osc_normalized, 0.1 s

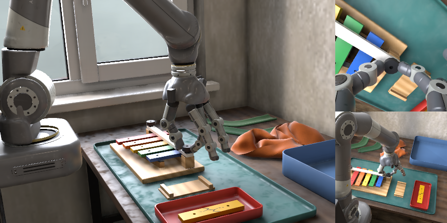R 422 -120 844, 0 0 -100, 54 -84 0, 21, tips 0 -23 175, 30 94 176, 0 21 177, -30 95 176. Camera 22 -1067 1197, 34 91 -25, 93 -36 -5

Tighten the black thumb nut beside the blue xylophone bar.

[0.000, 0.000, -0.003, 0.000, 0.000, -0.053, 0.92, 0.000, 0.000, 0.000, 0.000, 0.000, 0.000, 0.000, 0.000, 0.000, 0.000, 0.000, 0.000]
